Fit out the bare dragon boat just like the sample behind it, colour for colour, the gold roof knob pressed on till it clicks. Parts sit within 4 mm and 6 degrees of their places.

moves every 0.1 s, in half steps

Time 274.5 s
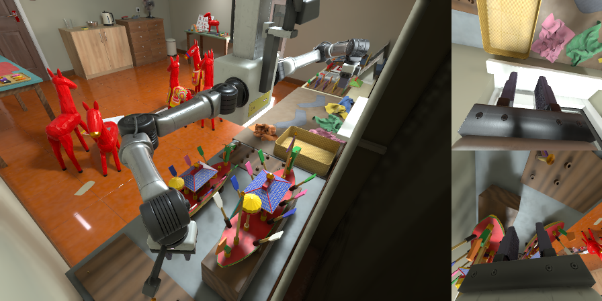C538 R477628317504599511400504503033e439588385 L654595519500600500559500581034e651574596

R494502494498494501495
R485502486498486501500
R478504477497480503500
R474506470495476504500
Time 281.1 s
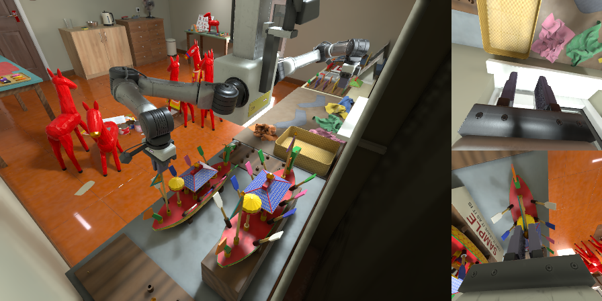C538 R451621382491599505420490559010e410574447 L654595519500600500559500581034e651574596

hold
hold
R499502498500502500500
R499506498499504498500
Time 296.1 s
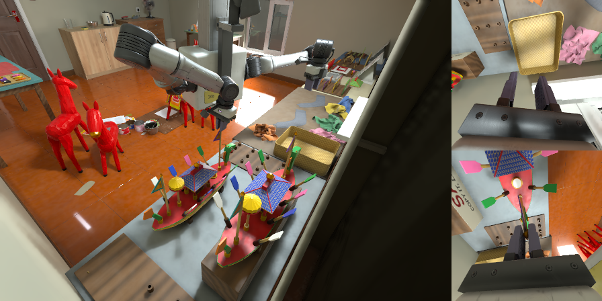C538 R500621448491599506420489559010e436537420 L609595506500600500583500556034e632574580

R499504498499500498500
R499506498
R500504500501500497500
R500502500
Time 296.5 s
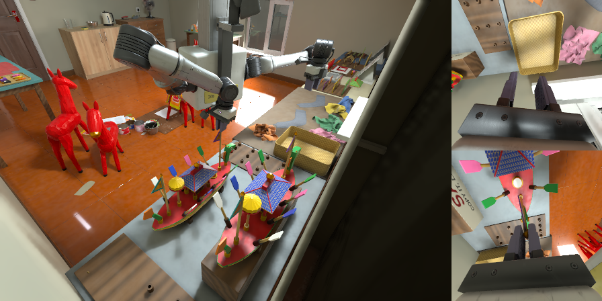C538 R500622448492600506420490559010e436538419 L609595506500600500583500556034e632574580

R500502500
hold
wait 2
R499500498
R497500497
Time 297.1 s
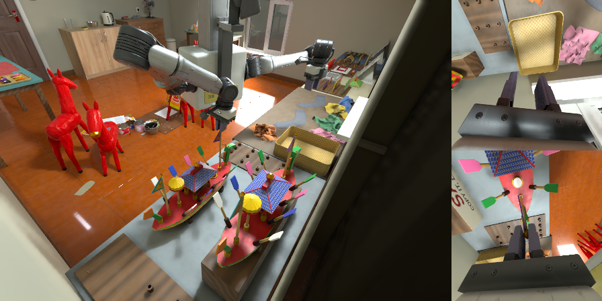C538 R500622448492600506420490559010e436538419 L609595506500600500583500556034e632574580

R497502497
R499504498
R500506500
R500508500
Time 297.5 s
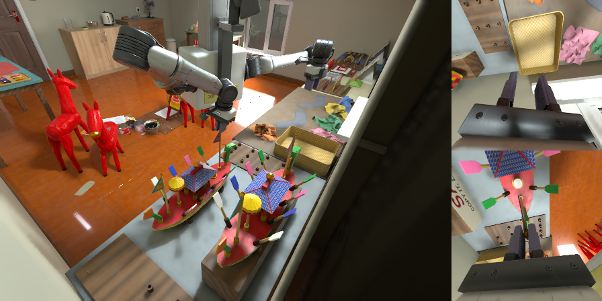C538 R500623447492600506420490559010e435538419 L609595506500600500583500556034e632574580

R500510500
R500510500498500501500
R500510500
R500512500498500501500
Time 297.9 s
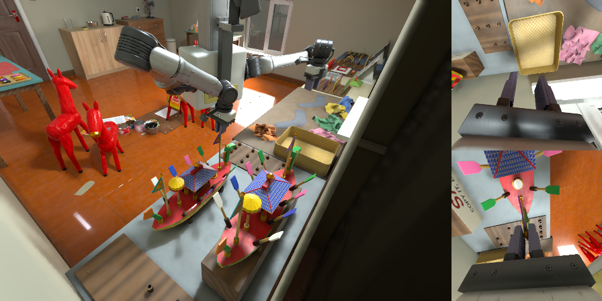C538 R500625447492600505420490559010e437539419 L609595506500600500583500556034e632574580

R500512500498500501500e509506495
R500510500499500503500e509506495
R500510500e509504495
R500510500e508504498
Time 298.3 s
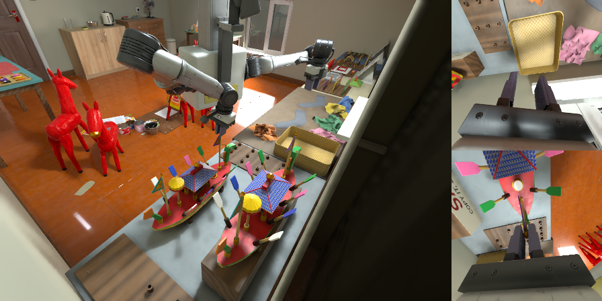C538 R500627447491599504420490559010e439540418 L609595506500600501583500556034e632574580

R500508500e504502499
Re502502499
hold
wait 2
R498502501498500501535
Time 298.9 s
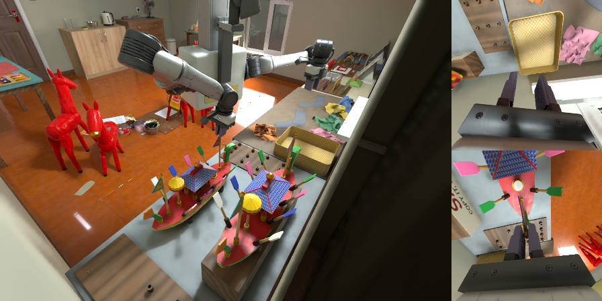C538 R500628447491599504420490559010e439540417 L609595506500600500583500556034e632574580

hold
R500502500500500500500
hold
hold
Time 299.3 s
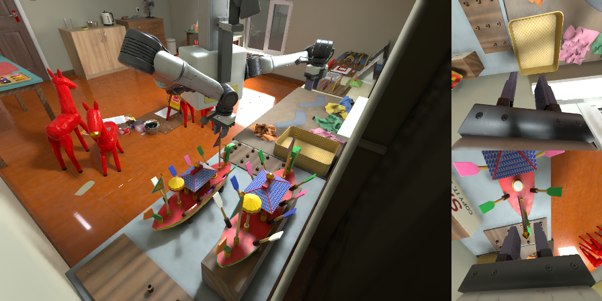C538 R499628447491599504420490559031e440540417 L609596506500600501583500556034e632574580

hold
hold
hold
R500496500
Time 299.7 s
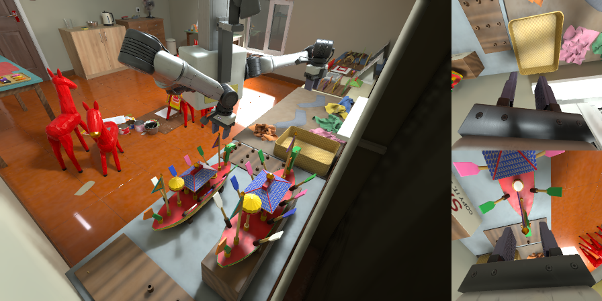C538 R499628447491599504420490559045e440540417 L609595506500600500583500556034e632574580

R500488500
R502478499
R504472499
R501460496500502500500
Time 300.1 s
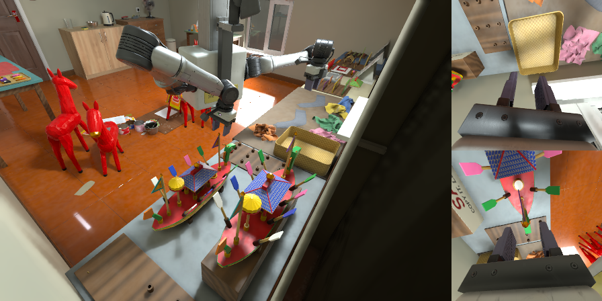C538 R500623447491599504420490559045e438538419 L609595506500600500583500556034e632574580

R497444490499504498500e462486514
R480444475501510496500e433498512
R452462452502522493500e397518511
R432480435501530491500e374538512
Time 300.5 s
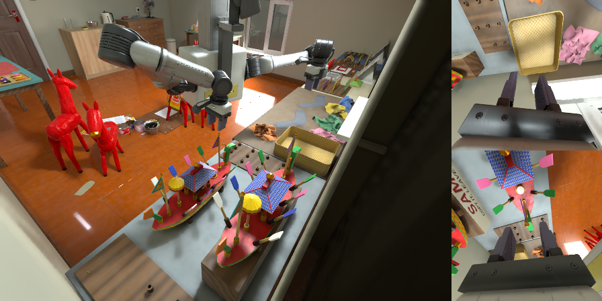C538 R493613439495600505427493568045e424538421 L609595506500600500583500556034e632574580

R424488431501532489500e369554517
R424492431501532489500e375564522
R422494430501532489500e383572528
R420494431501534489500e391580532
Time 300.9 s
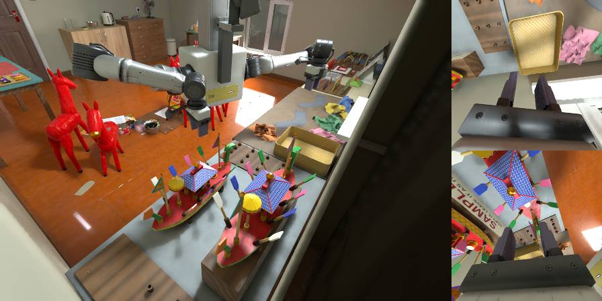C538 R477611425505600507445497583045e397551426 L609595506500600500583500556034e632574580

R417494434499534490500e398592536
R415494443499534490500
R412496452501536489500
R409498463501536489500
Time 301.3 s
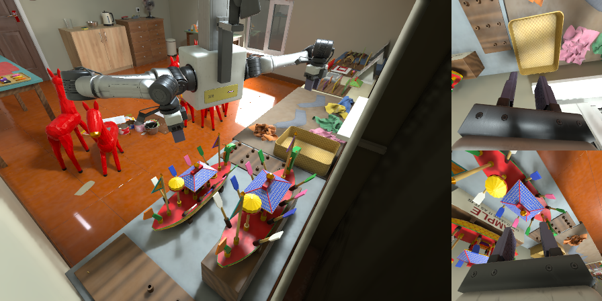C538 R459610413516599505467501595045e377573434 L609595506500600500583500556034e632574580

R406500473501534489500
R403500484501534489500
R400500493501536489500e479646553
R397502505501536489500e477614568
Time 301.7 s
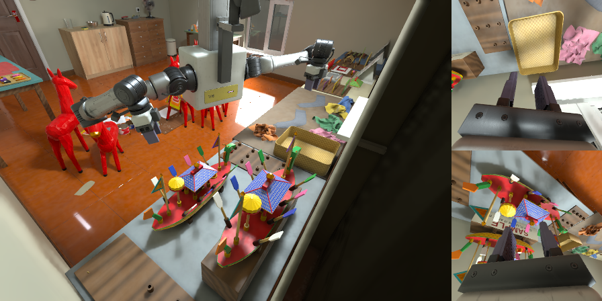C538 R439610410526597501492501600045e368605444 L609595506500600500583500556034e632574580

R395504514501534491500e474580577
R401504518501532491500e474556579
R411502517500530492500e476538577
R427502514500524494500e478518565
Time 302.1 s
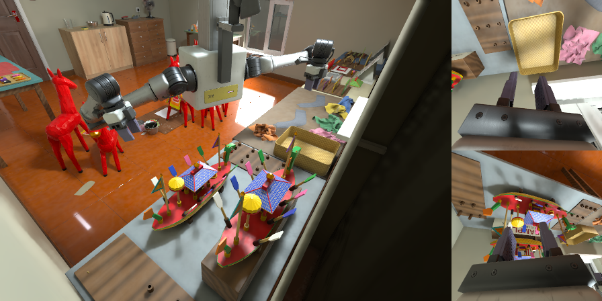C538 R421610413532595495512501599045e363619461 L609595506500600500583500556034e632574580

R445500511501518496500e482506551
R464500507501512497500e487498533
R484500503
hold
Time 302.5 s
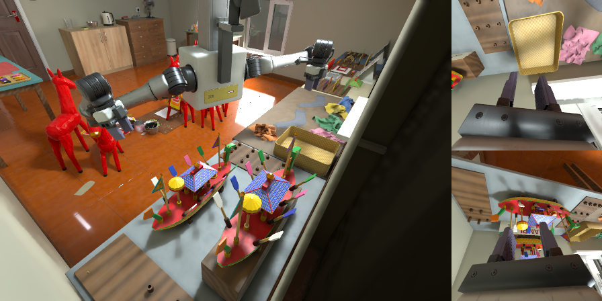C538 R412610415534594493521500598045e360620468 L609596506500600500583500556034e632574580

hold
hold
hold
L482504491500500500494
L462508480
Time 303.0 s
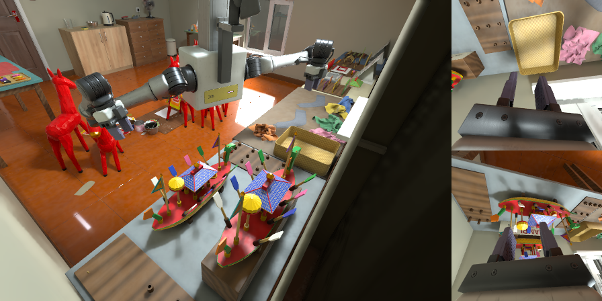C538 R413610415534594493521500598045e360620468 L608596505500600500583500556034e632574579

L444512469
L432514462500498500500
L418516458
L411518454502498499500e496472411
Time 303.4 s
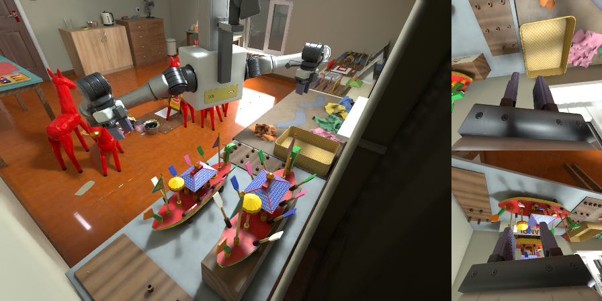C538 R413610415534594493521500598045e360620468 L594599497500600501582499557028e633571566

L407518451e489468403
L407518449
L407518449500498500500
L407518449
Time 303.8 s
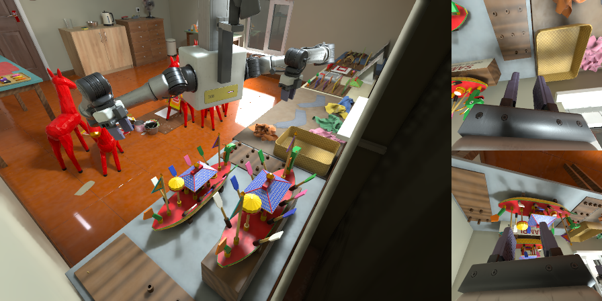C538 R413610415534594493521500598045e360620468 L574603487501600502581498558028e630565544

L407518449
L407520451500498500500
L407520451e447482397
L407518449
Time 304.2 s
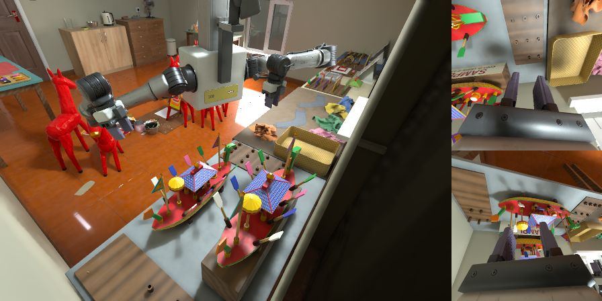C538 R413610415534594493521500598045e360620468 L554607476502600503581497559028e621562521

L407518449500498500500
L407520449
L407518449
L407518449498498501500
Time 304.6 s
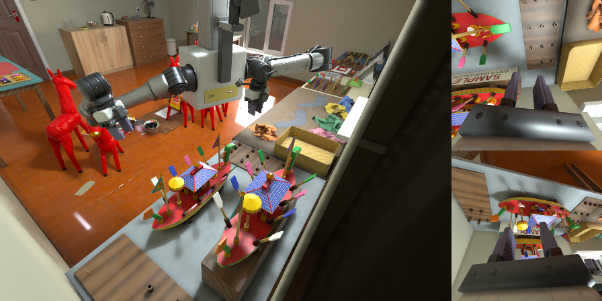C538 R412610415534594493521500598045e360620468 L535611465502600503580497560028e606560501

L407518449
L407518449500498500500e412500433
L409518449
L409518451499498498500
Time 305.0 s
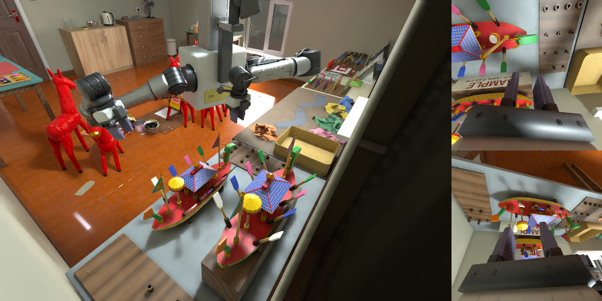C538 R412610415534594493521500598045e360620468 L515615455502600503579496561028e588561486

L415518455
L427518460
L451526471
R500500500 L474530483
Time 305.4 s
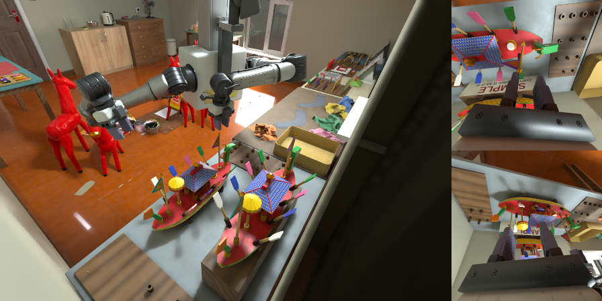C538 R412610415534594493521500598045e360620468 L500618447503600503579495561028e572564478

L491524492
L497512497
L499504498500498500500
hold
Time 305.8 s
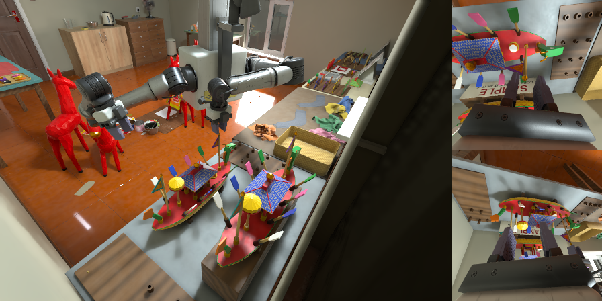C538 R412610415534594493521500598045e360620468 L498623446503600503578495562028e571566476

hold
hold
hold
L502500499
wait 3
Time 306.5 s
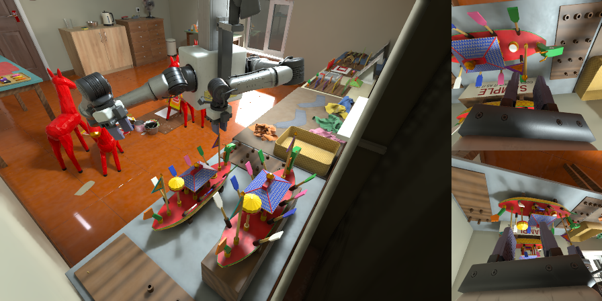C538 R412610415534594493521500598045e360620468 L498623445503600503578495562028e571566477

L501516497
L503532495502500499500
L501530496
L499516498
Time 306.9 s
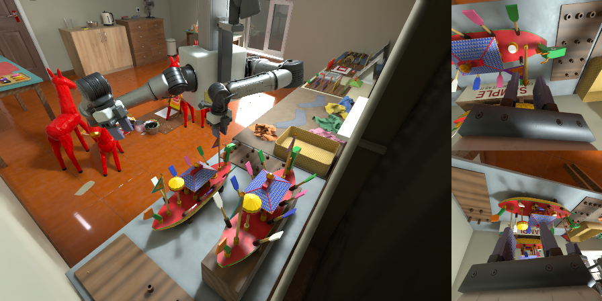C538 R412610415534594493521500598045e360620468 L499627445503600504578495562028e571569476

L500508500
hold
L500500500
hold
L500498500500500500472
L500500500
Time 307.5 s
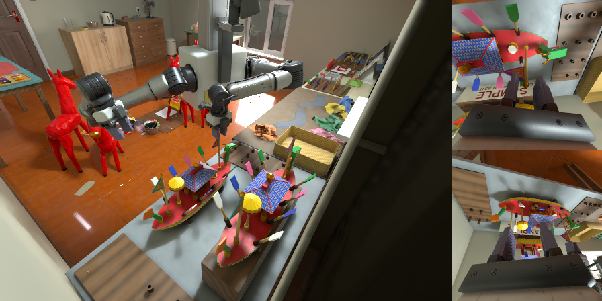C538 R412610415534594493521500598045e360620468 L499628445504600504578495562028e571570476

hold
hold
hold
hold
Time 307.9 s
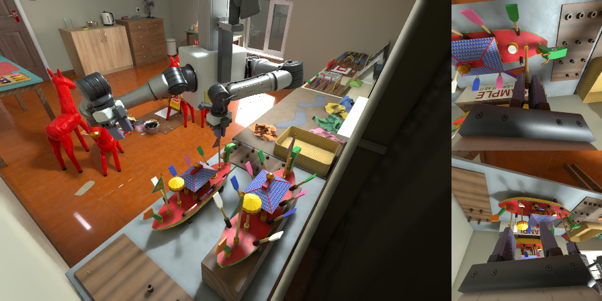C538 R412610415534594493521500598045e360620468 L499628445504600504578495562010e571570476

L500498500
L500488500
L499476498
L499462498e497476505
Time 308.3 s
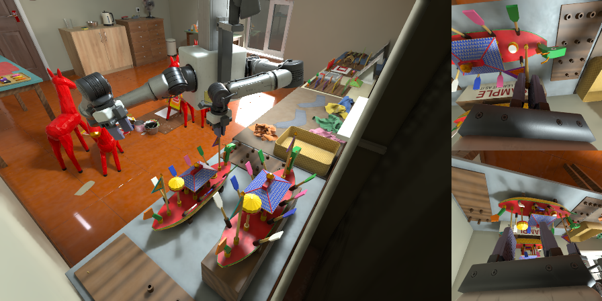C538 R412610415534594493521500598045e360620468 L498626445503600504578495562010e571569476

L500454500e500470508
L507462508495500504500e516476512
L511478515492500507500e530484516
L510498512494500506500
